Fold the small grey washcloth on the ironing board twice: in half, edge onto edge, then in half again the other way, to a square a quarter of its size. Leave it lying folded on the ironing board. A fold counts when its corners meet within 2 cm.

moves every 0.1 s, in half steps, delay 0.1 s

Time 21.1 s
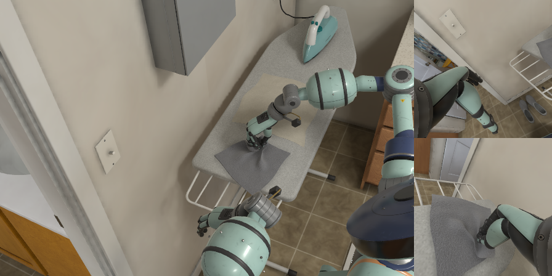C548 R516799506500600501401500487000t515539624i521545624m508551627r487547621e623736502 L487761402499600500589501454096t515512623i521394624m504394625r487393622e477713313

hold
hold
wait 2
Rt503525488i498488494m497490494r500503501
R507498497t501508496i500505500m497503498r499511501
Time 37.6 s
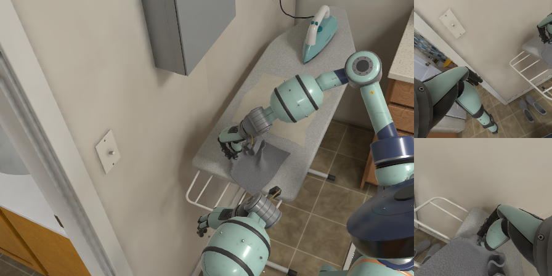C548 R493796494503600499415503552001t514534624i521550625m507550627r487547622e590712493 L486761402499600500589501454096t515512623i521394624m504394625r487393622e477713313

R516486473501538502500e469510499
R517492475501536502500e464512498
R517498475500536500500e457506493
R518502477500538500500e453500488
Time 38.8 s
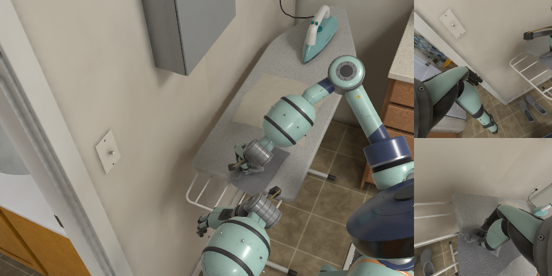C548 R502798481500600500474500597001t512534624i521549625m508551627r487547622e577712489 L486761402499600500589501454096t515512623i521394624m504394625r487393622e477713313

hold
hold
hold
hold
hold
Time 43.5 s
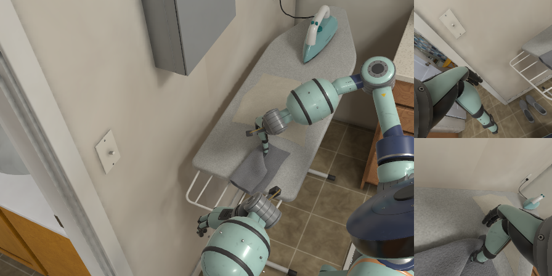C548 R520801513500600499486501599076t515501624i521592625m504592625r487592621e604725500 L486761402499600500589501454096t515512623i521394624m504394625r487393622e477713313

R522506501
R528500503
R532498503
R532498503
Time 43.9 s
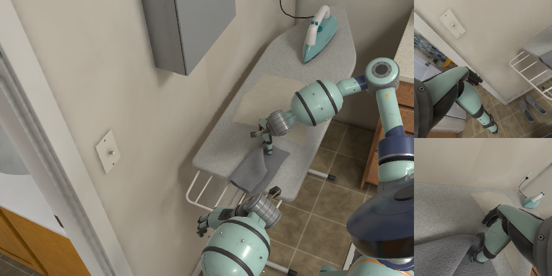C548 R524803513500600499486501599076t515501624i521592625m504592625r487592621e608727501 L486761402499600500589501454096t515512623i521394624m504394625r487393622e477713313

R531498501
R529498502
R530498504
R529496502
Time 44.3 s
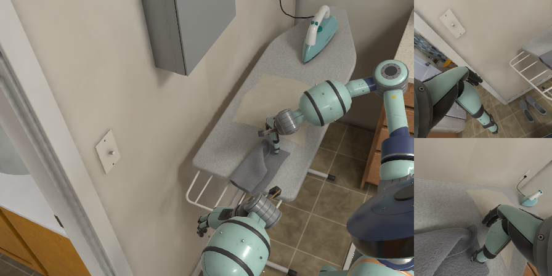C548 R530803514500600499486501599076t515501624i521592625m504592625r487592621e614730502 L486761402499600500589501454096t515512623i521394624m504394625r487393622e477713313

R520496500
R511498500
hold
hold
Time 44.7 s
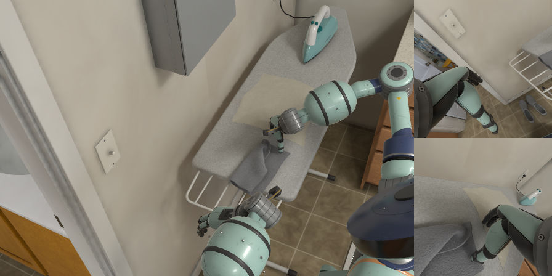C548 R533803514500600499486501599076t515501624i521592625m504592625r487592621e619733502 L486761402499600500589501454096t515512623i521394624m504394625r487393622e477713313

hold
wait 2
R506498499
hold
R504498500
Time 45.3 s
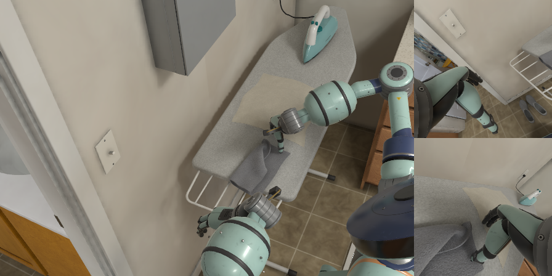C548 R533803514500600499486501599076t515501624i521592625m504592625r487592621e619733502 L486761402499600500589501454096t515512623i521394624m504394625r487393622e477713313

hold
hold
R505492496503510501500t500504500i500495500m500496500r500496500
R503484492503520501500t500508500i500492500m500493500r500492500
R501476487500528500500t500511500i500489500m500490500r500489500
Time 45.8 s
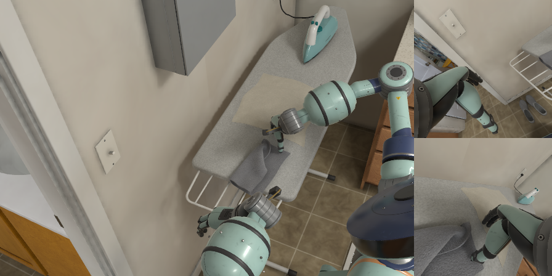C548 R533802514500600500491500600072t515503624i521590625m504590625r487590621e618732502 L487761402499600500589501454096t515512623i521394624m504394625r487393622e477713313

R500472485500534500500t500511500i500489500m500489500r500489500
R497472484500536500500t500511500i500489500m500489500r500489500e433466493
R497478484500536500500t500510500i500495500m500490500r500495500e431474493
R498486486500536500500t500503500i500496500m500495500r500495500
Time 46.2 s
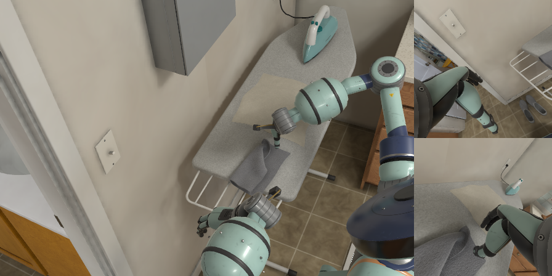C548 R532797511500600500516500599045t515516624i521576625m504577625r487576621e611726501 L486761401499600500589501454096t515512623i521394624m504394625r487393622e477713313

R498490490499538503500t500502500i500496500m500496500r500497500
R499496492497538503500i500499500m500499500
R499496492496536502500t500512498i500494499m500496499
R498496490496536502500t500502500i500499500m500499500e441480487
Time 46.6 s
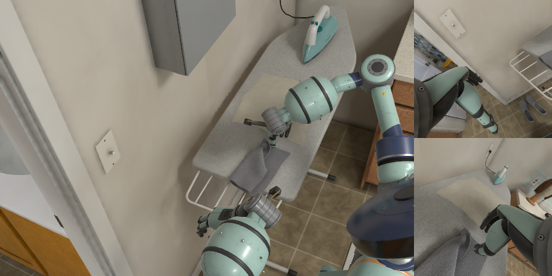C548 R531796509498600499542502591038t515520624i521573625m504572625r487573621e603722499 L486761402499600500589501454096t515512623i521394624m504394625r487393622e477713313

R498496490498536501500t500505499i500497500m500498500e439472481
R496496491499536503500t500496501i500502501m500501501
R496498491499538503500
R498500490496538502500m500501500
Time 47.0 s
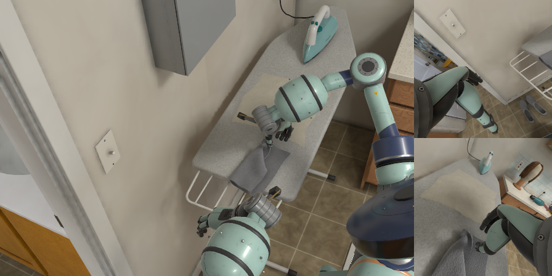C548 R530795507497600499565503576032t515524624i521571625m504571625r487573621e595718497 L486761401499600500589501454096t515512623i521394624m504394625r487393622e477713313

R499500492496536502500
R499498492497536503500
R499498492497536503500
R499500492496536502500
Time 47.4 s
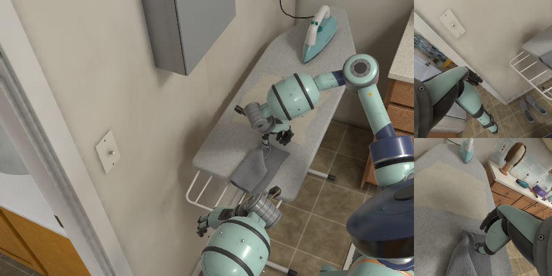C548 R529795506494600498583506555035t515522624i521572626m504572625r487573621e590717496 L486761402499600500589501454096t515512623i521394624m504394625r487393622e477713313

R499502492498536501500
R499506494499534503500e455496487
R500508496499532503500
R501504497499524503500
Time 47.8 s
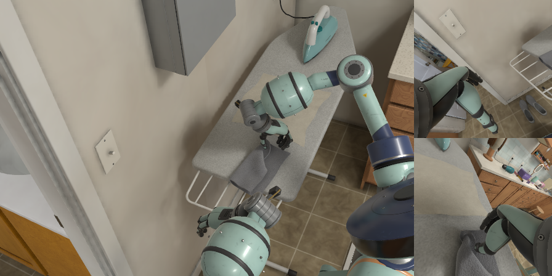C548 R528797505493600498594508532035t515522624i521572626m504572625r487573621e586717495 L486761402499600500589501454096t515512623i521394624m504394625r487393622e477713313

R504504498499516503500
R504502500501508502500
R504500500
R504498498500500500500
